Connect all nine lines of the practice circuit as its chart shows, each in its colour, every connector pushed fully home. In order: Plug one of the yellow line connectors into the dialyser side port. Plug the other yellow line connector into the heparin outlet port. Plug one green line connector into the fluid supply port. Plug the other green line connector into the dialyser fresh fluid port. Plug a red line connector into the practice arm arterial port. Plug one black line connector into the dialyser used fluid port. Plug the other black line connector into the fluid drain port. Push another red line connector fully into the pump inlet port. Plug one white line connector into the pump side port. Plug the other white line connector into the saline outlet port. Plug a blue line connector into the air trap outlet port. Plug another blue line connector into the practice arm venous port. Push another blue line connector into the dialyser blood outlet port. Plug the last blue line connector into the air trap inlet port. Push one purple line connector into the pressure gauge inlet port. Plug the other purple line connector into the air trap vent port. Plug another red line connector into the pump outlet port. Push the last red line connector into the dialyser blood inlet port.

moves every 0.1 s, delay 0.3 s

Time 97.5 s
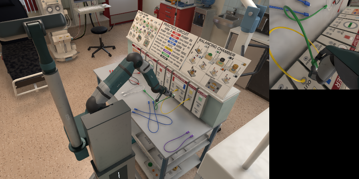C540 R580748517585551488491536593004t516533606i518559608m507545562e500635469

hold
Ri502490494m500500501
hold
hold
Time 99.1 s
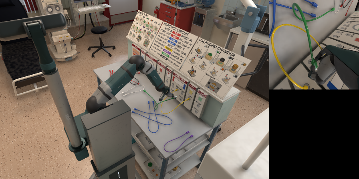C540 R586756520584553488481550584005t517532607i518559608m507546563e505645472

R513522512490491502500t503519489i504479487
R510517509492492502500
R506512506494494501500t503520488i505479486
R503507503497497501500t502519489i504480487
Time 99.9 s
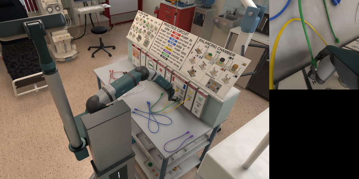C540 R594771528583556493460567562005t518532607i519558609m507546562e510663477

Rm500500501
R501499499
R502499499
hold
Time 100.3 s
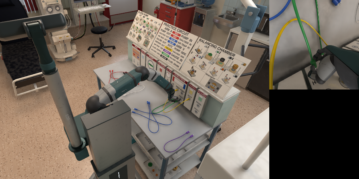C540 R594771528583556493460567562005t518532607i522558610m507545562e510663477

R501500499
hold
hold
hold
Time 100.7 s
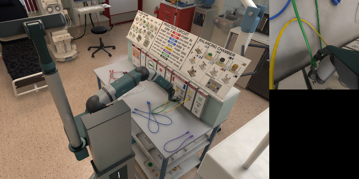C540 R595771528583556493460567562005t518532607i522558610m507546563e510663477

hold
R494496495503502499500
R488491491505504497500
R481486485508507496500i499487492
R477482480511509496500t501513494i499485491
R476475474512509494500t502515492i501483489
R478470469512508491500t502517491i503481488
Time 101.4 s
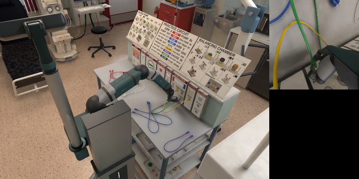C540 R590768525584553492466564569005t518532607i521558610m507546563e508655476

R486470463510507491500t502518489i502480486
R495474459507506491500t503520488i505479485
R508484456502506493500i505479485
R518494454498506496500
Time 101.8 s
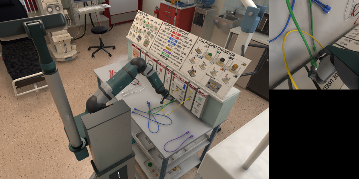C540 R581756512589545490482553583004t517533607i518558609m507546563e503639469

R525502454495505498500
R529508457493504500500t502516491i504482488
R534517466490501503500t501512493i503485491m500500499
R538525477488499506500t501514492i503483490
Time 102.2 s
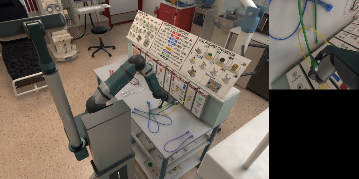C540 R587751494591538483492555583004t518533607i518558609m507546563e505636461

R539530491487496509500t502516491i504482488
R538529503488494511500t502518490i503480487m500500501
R535523511489493510500t503520488i504478485
R532517514491493508500
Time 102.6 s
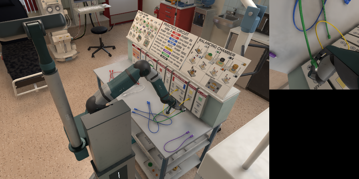C540 R600760484588541478489565575004t518533607i519558609m507546562e514646457

R525510512494494505500t502520488
R517505509496496503500i505479485
R508502506t502518490i505480487
Rt501514493i503483490m500500499
